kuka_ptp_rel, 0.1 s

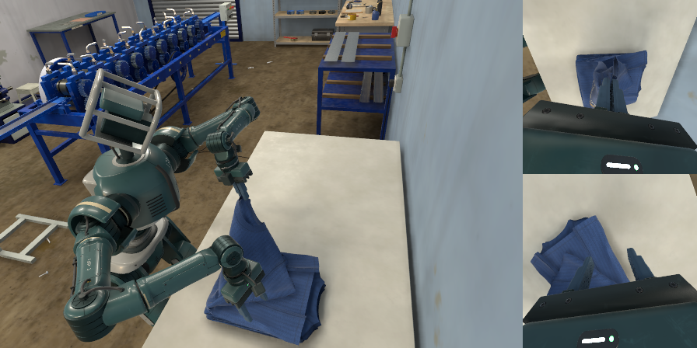R joints 104 55 -100 104 -93 80 -110, 507 -260 1015, 26 0 -97, -34 -94 -9, 60. L joints 113 27 -84 116 100 -96 -14, 381 58 1118, 28 2 -96, 94 -23 27, 3. Torso joints 394. Base. Camera 718 -745 1817, -26 77 -58, 96 27 -7

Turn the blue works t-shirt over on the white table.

L: PTP_REL {A1 0.34, A2 0.80, A3 0.60, A4 2.09, A5 0.97, A6 -0.03, A7 3.25}
L: GRIP(0.0)
